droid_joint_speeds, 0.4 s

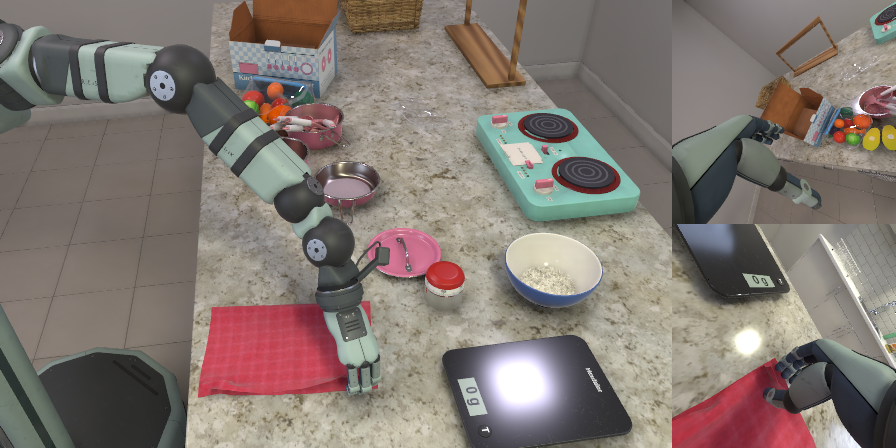R joints 118 69 -41 55 10 -25 44, 138 -807 17, 5 9 -99, -51 -85 -11, 25, tips 13 21 104, 18 58 105, 3 58 105, -11 58 102. L joints 157 -12 62 70 67 -39 -8, 473 -76 445, 0 0 -100, -100 0 0, 81, tips 13 10 103, 18 -89 104, 3 -89 105, -11 -90 102. Torso joints 836. Camera -316 -1137 741, 61 49 -63, 61 -79 -3

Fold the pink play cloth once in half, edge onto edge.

[0.12, -0.22, -0.22, 0.36, 0.21, 0.42, 0.11, 0.70, 0.000, 0.000, 0.000, 0.000, -0.003, 0.000, 0.000, 0.000, 0.000, 0.000, 0.000, 0.000, 0.00, 0.00, 0.00, 0.01, 0.00, 0.00, 0.00, 0.00, 0.000, 0.000, 0.000, 0.000, 0.000, 0.000, 0.000, 0.000, 0.000, 0.000, 0.000, 0.000, 0.000]
